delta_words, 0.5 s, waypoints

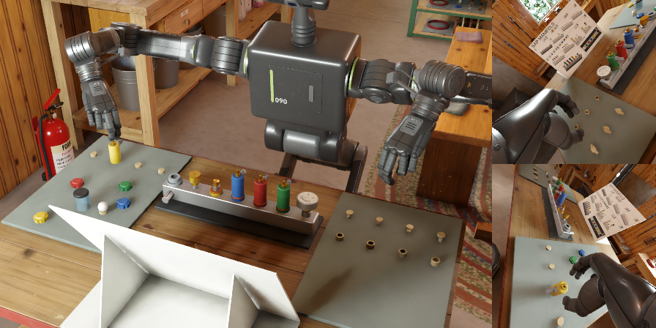R -354 794 1343, 0 100 0, 46 0 -89, 42, tips 15 18 124, 23 75 125, 6 76 125, -10 40 66, -22 39 59. L 320 733 1059, 0 100 0, 70 0 71, 29, tips 15 -25 124, 23 -68 125, 6 -69 125, -10 -40 66, -22 -39 60. Base. Camera 896, 0 56 83, 100 0 0

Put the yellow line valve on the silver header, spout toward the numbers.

R right 6 down 42 near 2 close 1t500500500i500500500r500500500l500500500 L right 0 tipaway 0 close 1t500500500m500500500r500500500l500500500 B500500500
